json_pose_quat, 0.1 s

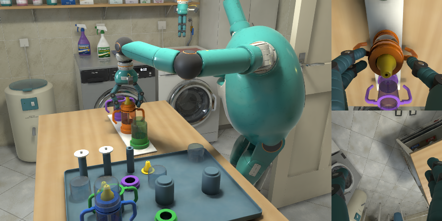R 336 -284 338, 0 0 -100, 0 100 0, 126, tips 0 -75 146, 12 74 147, -12 74 147. L 541 262 126, -1 1 -100, 93 35 0, 67, tips 0 42 145, 12 -42 147, -12 -41 147. Base. Camera 300 1451 580, 7 -93 -37, -100 -7 0
{"right": {"position": [0.336, -0.284, 0.338], "rotation": [0.002, 0.000, 1.000, 0.000], "gripper": 0.126, "thumb": [0.000, -0.075, 0.146], "index": [0.012, 0.074, 0.147], "middle": [-0.012, 0.074, 0.147]}, "left": {"position": [0.541, 0.262, 0.126], "rotation": [0.005, -0.568, -0.823, -0.003], "gripper": 0.067, "thumb": [0.000, 0.042, 0.145], "index": [0.012, -0.042, 0.147], "middle": [-0.012, -0.041, 0.147]}, "base": [0.000, 0.000, 0.000]}

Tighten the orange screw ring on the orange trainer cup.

{"left": {"position": [0.540, 0.262, 0.126], "rotation": [0.005, -0.374, -0.927, -0.002], "thumb": [0.000, 0.043, 0.145], "middle": [-0.012, -0.042, 0.147]}}
